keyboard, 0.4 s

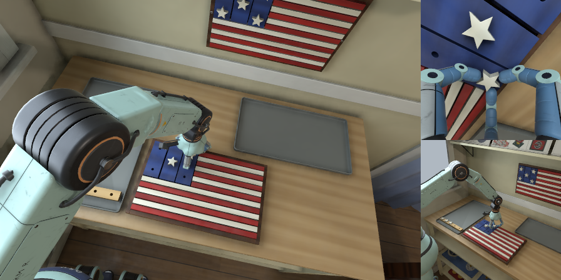R 12 780 346, 0 100 0, 23 0 97, 29, tips 0 -25 132, 18 11 132, -18 11 132. Base. Camera 1647, 9 88 46, 99 -10 0

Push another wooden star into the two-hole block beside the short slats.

> a1 r7 s1 thumb 0 1 0 middle -1 1 0
